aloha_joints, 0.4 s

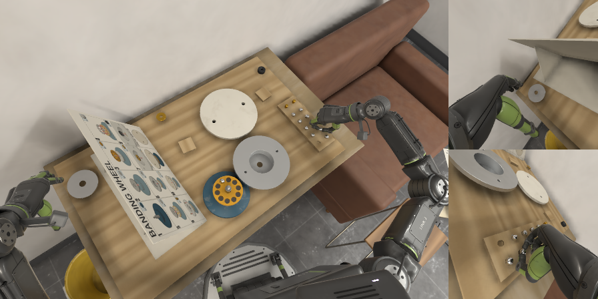R joints 88 63 -77 80 109 -72 -39, 535 -337 28, 0 -1 -100, 59 81 0, 3, tips 18 33 106, 18 58 108, 6 45 63, -10 42 56, -22 41 51. L joints 121 75 -79 74 91 -94 -5, 450 522 220, 0 -1 -100, -100 9 0, 96, tips 15 12 123, 21 -106 124, 4 -106 125, -13 -107 122, -28 -104 102. Torso joints 261. Base. Camera 201 222 904, 37 -19 -91, -30 -95 8
[2.111, 1.311, -1.387, 1.294, 1.581, -1.642, -0.079, 1.00, 0.015, 0.012, 0.123, 0.021, -0.106, 0.124, 0.004, -0.106, 0.125, -0.013, -0.107, 0.122, -0.028, -0.104, 0.102, 1.541, 1.096, -1.344, 1.390, 1.910, -1.248, -0.681, 0.03, 0.018, 0.033, 0.106, 0.018, 0.058, 0.108, 0.006, 0.045, 0.063, -0.010, 0.042, 0.056, -0.022, 0.041, 0.051, 0.261, 0.000, 0.000, 0.000]

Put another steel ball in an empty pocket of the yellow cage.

[2.111, 1.311, -1.387, 1.293, 1.581, -1.642, -0.080, 1.00, 0.015, 0.012, 0.123, 0.021, -0.106, 0.124, 0.004, -0.106, 0.125, -0.013, -0.107, 0.122, -0.028, -0.104, 0.102, 1.586, 1.094, -1.333, 1.554, 1.830, -1.220, -0.424, 0.00, 0.019, 0.045, 0.101, 0.021, 0.045, 0.100, 0.006, 0.045, 0.063, -0.011, 0.043, 0.056, -0.021, 0.041, 0.051, 0.261, 0.000, 0.000, 0.000]
